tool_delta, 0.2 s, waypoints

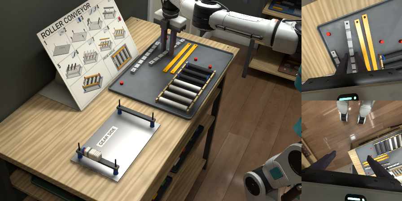R 446 629 1385, 0 100 0, -86 0 -51, 128. L 109 891 1392, 0 100 0, 80 0 -60, 29. Base. Camera 1732, 3 64 76, 100 -4 0

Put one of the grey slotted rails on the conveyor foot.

L500500500500500500471 B500500500
